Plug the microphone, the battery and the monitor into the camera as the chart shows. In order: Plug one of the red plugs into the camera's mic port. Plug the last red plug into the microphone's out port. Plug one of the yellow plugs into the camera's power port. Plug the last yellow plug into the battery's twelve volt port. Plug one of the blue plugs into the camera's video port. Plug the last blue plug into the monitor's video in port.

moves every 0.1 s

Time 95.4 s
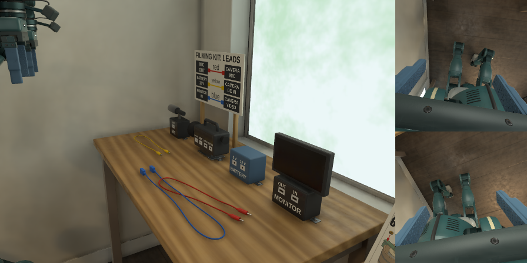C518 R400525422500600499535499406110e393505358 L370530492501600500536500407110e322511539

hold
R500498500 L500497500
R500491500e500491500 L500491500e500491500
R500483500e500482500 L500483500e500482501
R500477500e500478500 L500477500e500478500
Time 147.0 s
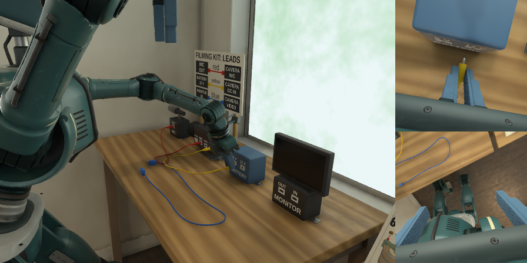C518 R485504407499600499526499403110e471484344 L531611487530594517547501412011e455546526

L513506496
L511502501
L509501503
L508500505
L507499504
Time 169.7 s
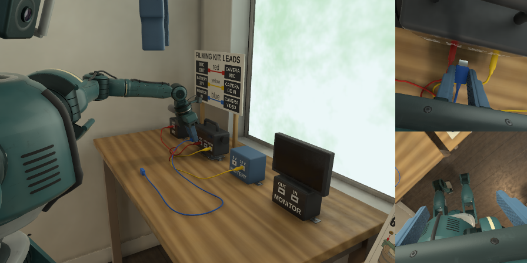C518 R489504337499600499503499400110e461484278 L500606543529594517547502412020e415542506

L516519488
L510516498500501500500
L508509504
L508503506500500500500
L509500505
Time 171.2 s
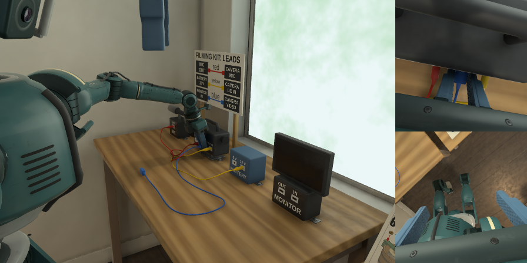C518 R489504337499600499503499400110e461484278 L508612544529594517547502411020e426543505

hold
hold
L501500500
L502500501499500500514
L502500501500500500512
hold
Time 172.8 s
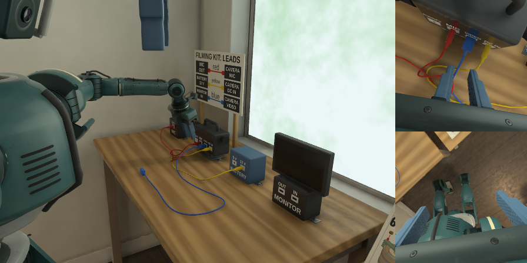C518 R489504337499600499503499400110e461484279 L494599536525594523564501423024e408543505

L478503485499481500500e482505497
L478502485499481500500e485503497
L478502486500481500500e486502497
L479502486500481500500e487502497
L478503486500481500500e489502497
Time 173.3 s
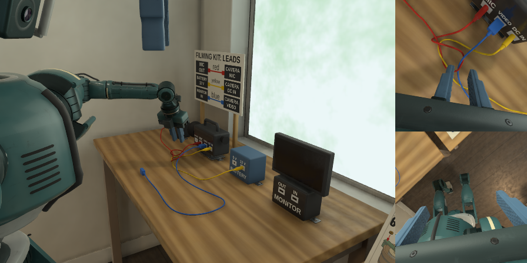C518 R489504337499600499503499400110e461484278 L483600529516594531588501452024e399545504

L478503486500481500500e487503496
L479503485500481500500
L479503485500481500500
L478504486500482501500
L479505486499482500500
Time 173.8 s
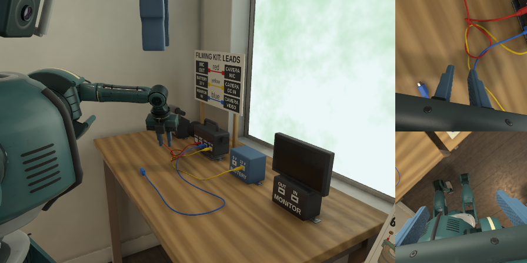C518 R489504337499600499503499400110e461484278 L471602521504594535599501486024e392546502

L479506485499481500500
L479506485500481500500
L479507485500481500500
L480509485500481500500e493504497
L481510486500481500500
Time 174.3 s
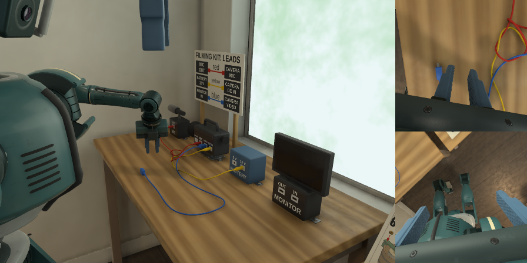C518 R489504337499600499503499400110e461484278 L459606513492594534597500523024e388546500

L483510488500483501500
L485509490500486501500
L489507492500490500500
L492505494500493500500
L496503497500496500500
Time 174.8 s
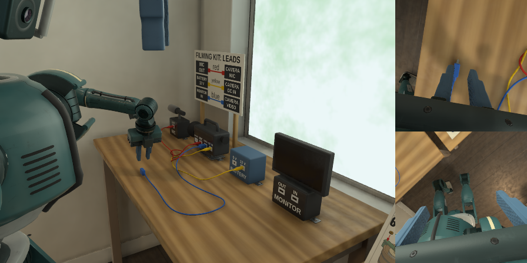C518 R489504337499600499503499400110e461484279 L452610509483594531589501546024e385547499

L498502499500498500500
hold
hold
hold
L500507499
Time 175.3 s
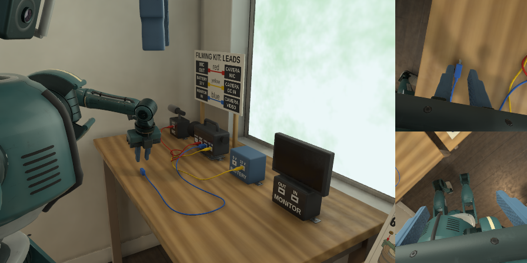C518 R489504337499600499503499400110e461484279 L451611508483594531588500547024e385547499

L500514499
L499519499
L499520499e502503501
L500516500e504504501
L501510500e502501501
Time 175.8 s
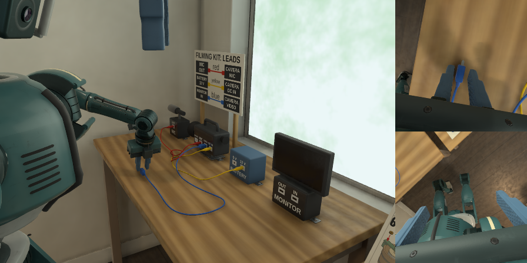C518 R489504337499600499503499400110e461484278 L451621508483593531588501547024e387547500

L500506500e502499501
L500504499
hold
L500500500
L500500500499500500484
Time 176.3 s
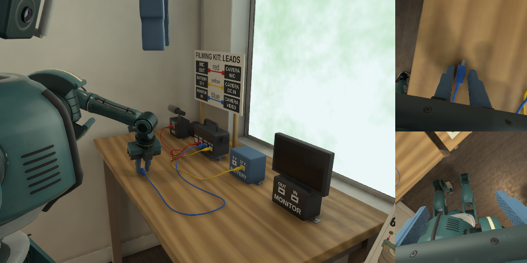C518 R489504337499600499503499400110e461484278 L451622508483594531588501547024e388547500

hold
hold
hold
L500500500500500501500
L501499501496500507500
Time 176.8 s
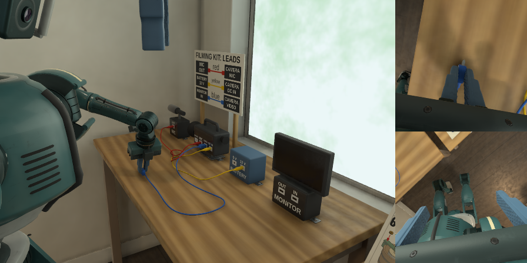C518 R489504337499600499503499400110e461484278 L451622508481594529588503547011e388547500

L502499501492500513500
L502499501491500516500
L502499501491500517500
L502499501490500517500
L502500501490500517500
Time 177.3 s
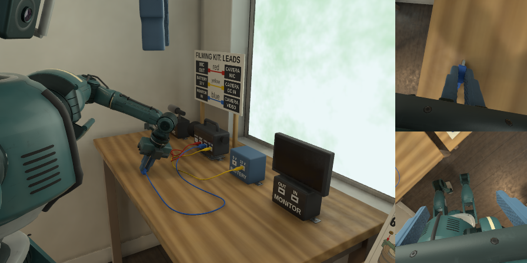C518 R489504337499600499503499400110e461484278 L452622508452587513581538544011e406544505

L502500501491500517500
L502500501492500515515
L502500501495500509505
L501500500
hold
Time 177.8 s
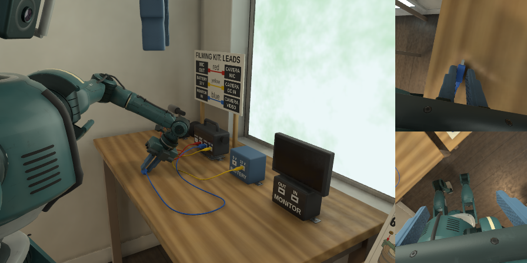C518 R489504337499600499503499400110e461484278 L453622509437578505573557539016e420544506

L500500500501500499500
L503499502504500493500
L505498504507500486500
L505498504509500484500
L506499503510500483516
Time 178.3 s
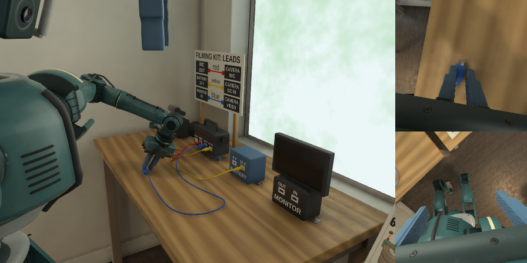C518 R489504337499600499503499400110e461484278 L455621510454588514582536544016e411544506

L507500503510500483500
L508501504509500484500e475505495
L508502505509500484500
L507501504509500484500
L503500502506500490500
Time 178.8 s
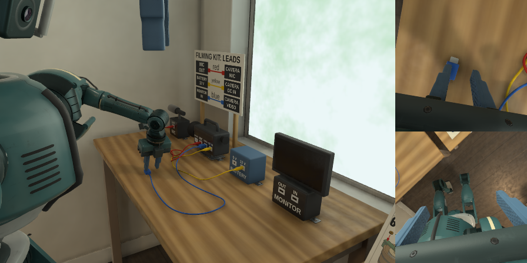C518 R489504337499600499503499400110e461484278 L459621512482594530588502548032e397546503

hold
hold
L497499498500503500500
L493498495500506500500
L492500494500506500500
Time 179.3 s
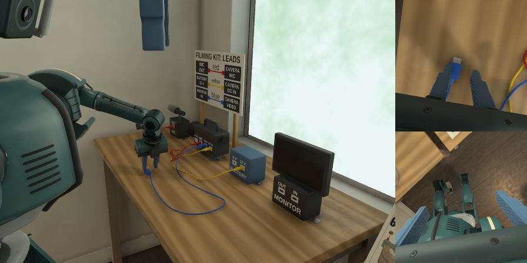C518 R489504337499600499503499400110e461484278 L457621511485594532591500542032e393546502

L493502495500506500500
L495506497
L498509499
L500507500
L500504500
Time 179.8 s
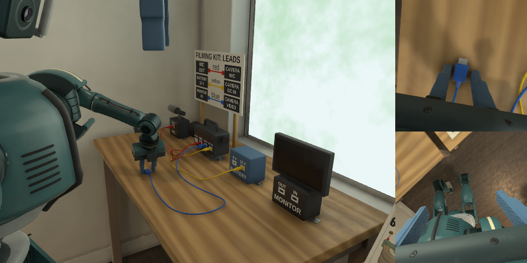C518 R489504337499600499503499400110e461484278 L456624510486594532592500539032e392546502

hold
hold
L501500500500500500468
hold
L500500500
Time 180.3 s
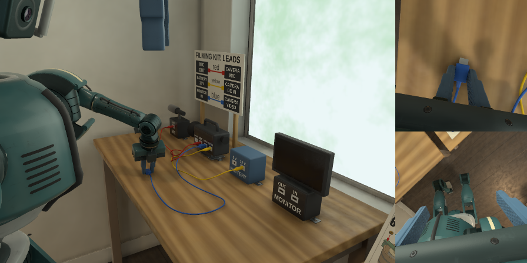C518 R489504337499600499503499400110e461484278 L456624510486594532592500539021e392546502

hold
hold
hold
L500490500500503500500
L502478499500506500500
L510469494500510500500e496503498
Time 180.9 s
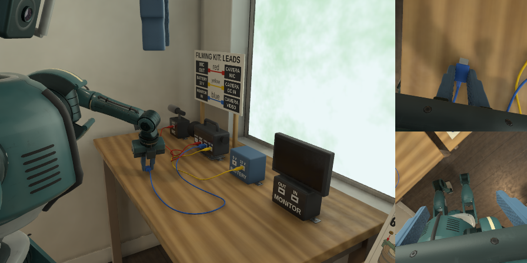C518 R489504337499600499503499400110e461484278 L456619509488594533594500534020e390546501

L519465489500514501500e504502502
L524470486500514501500e515501505
L525479485500512500500
L521487488500510500500
L514492492500507500500
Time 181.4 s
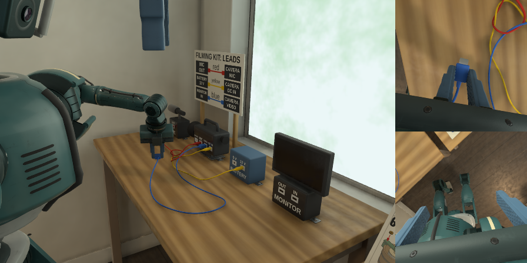C518 R489504337499600499503499400110e461484278 L467605502495594535599501511020e396546503

L508496495
L504498497500501500500
L502499499500501500500
hold
hold
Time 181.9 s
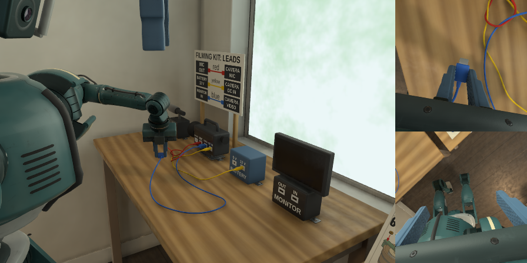C518 R489504337499600499503499400110e461484278 L470604500497594535600501508020e398545504

L509500495500503500500
L519500488500507500500
L530500481500512500500
L539500476500516500500
L543500473500517500500
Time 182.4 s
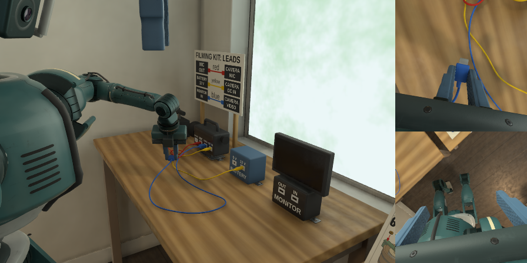C518 R489504337499600499503499400110e461484278 L482604492503594535600501490020e412543506

L544500472499518500500
L545499471499518500500
L544499471500517499500
L544500472500518499500e543492490
L546499472499518499500
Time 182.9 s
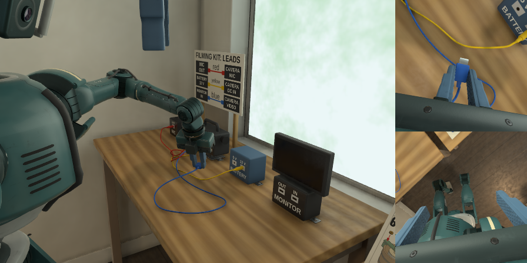C518 R489504337499600499503499400110e461484278 L506604476514594532591501458020e438539503

L546498472499518499500
L544500472500518500500
L544500472500518500500
L544499472500518499500
L543499472500517499500e532497479
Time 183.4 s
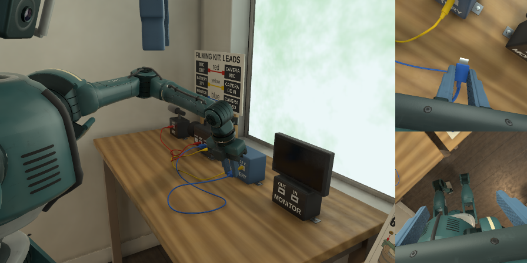C518 R489504337499600499503499400110e461484278 L531604459524594525571501429020e459538493

L542500472500517500500e531497477
L538500475500515500500e528499477
L531500480499512499500
L522500486499509499500
L515500491500506500500
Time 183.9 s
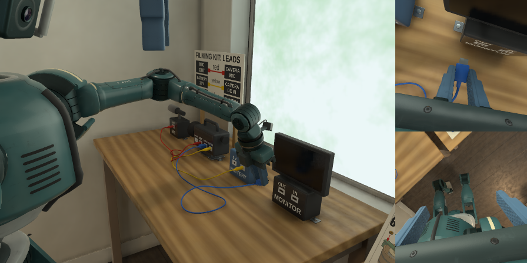C518 R489504337499600499503499400110e461484278 L549604447530594517550500414020e473537482

L509499495500504500500
L504500497
L501500499
hold
hold
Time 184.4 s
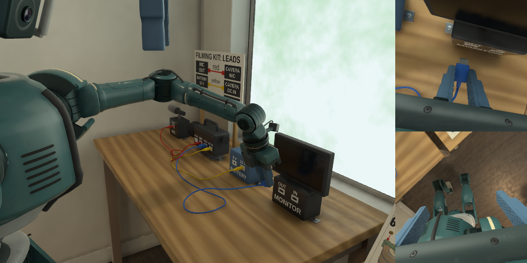C518 R489504337499600499503499400110e461484278 L552604445530594516547500412020e475538480

L506505493
L513511485
L518515478500500501500
L520515476
L518513481
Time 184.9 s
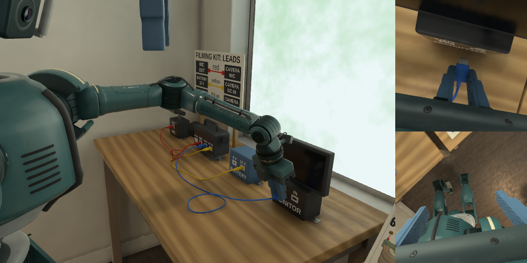C518 R489504337499600499503499400110e461484278 L560610435529594516547501412020e482541470

L515508489499501500500
L512504498
L510501503
L509500505
L508500505
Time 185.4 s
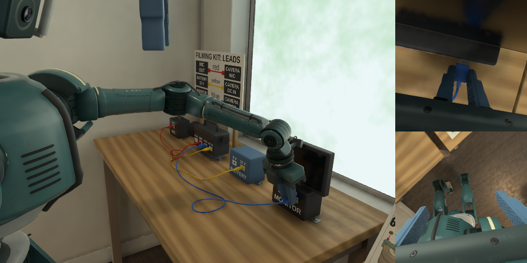C518 R489504337499600499503499400110e461484278 L566612435529595515546500411020e486544464

L507500505
L508500506
L509501506
L508500505
L507500505e501497498
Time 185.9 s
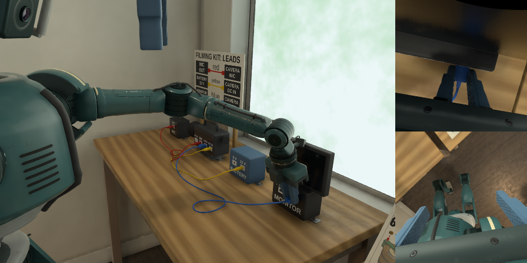C518 R489504337499600499503499400110e461484278 L567612435527595514547500411020e487545462

L506500505
L503500503
L499500501
L498500500
hold
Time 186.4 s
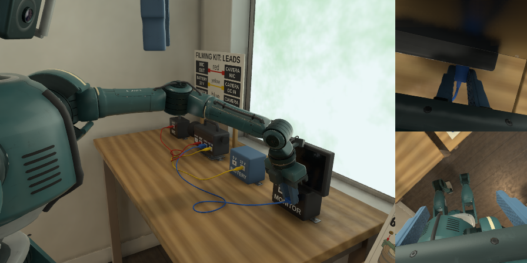C518 R489504337499600499503499400110e461484279 L567612435529594515546500411020e486544463

hold
L500500501
L501500502500499501514
L501500502500499500512
L501500500500500500500
hold
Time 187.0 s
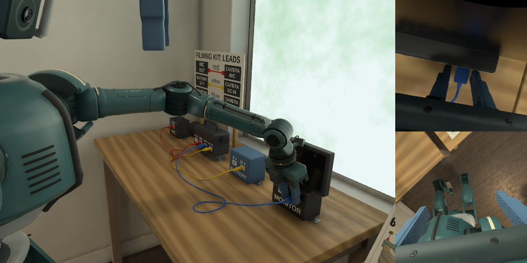C518 R489504337499600499503499400110e461484279 L567612436529595515547500412032e486544463

hold
hold
L495492498
L490482494
L484471491
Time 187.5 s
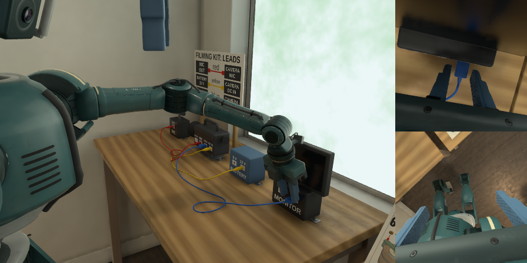C518 R489504337499600499503499400110e461484279 L565608435529595515547500412032e485542464

L478464488500500500528
L474462486e491477513
L471462484e491477511
L470464483e491479509
L470466482e492480506
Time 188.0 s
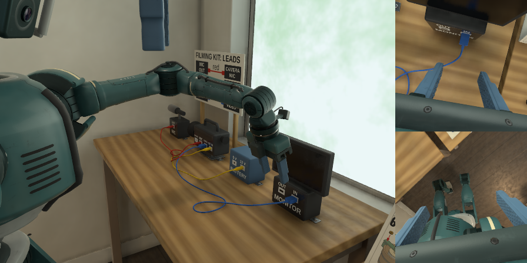C518 R489504337499600499503499400110e461484278 L551588427529594515547500412060e480530471

L473469484
L478475487
L484482491
L489488494
L494493496
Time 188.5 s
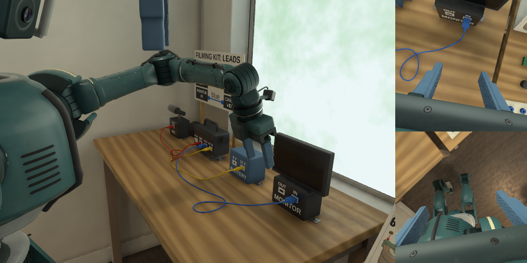C518 R489504337499600499503499400110e461484278 L540575421529594515547500412060e478524473

L497496498
hold
hold
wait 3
L500501499
hold
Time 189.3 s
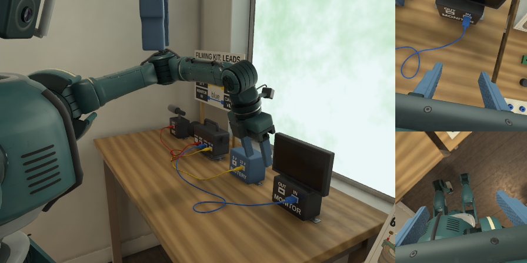C518 R489504337499600499503499400110e461484278 L539574420529595515547500412060e478523473

hold
hold
hold
hold
hold
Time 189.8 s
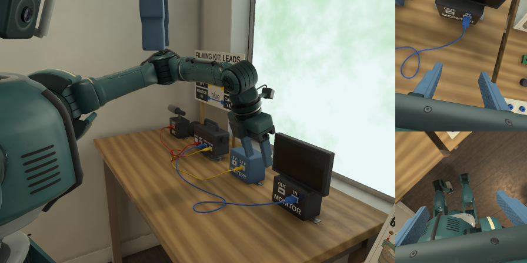C518 R489504337499600499503499400110e461484278 L539574420529595515547500412060e478523473

hold
hold
hold
hold
hold
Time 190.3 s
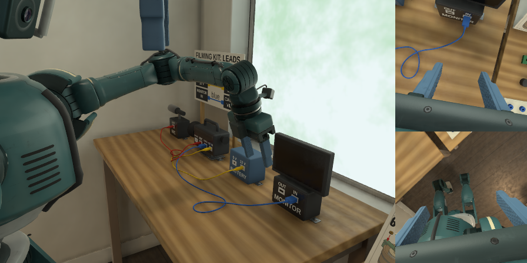C518 R489504337499600499503499400110e461484278 L539574420529595515547500412060e478523473

done
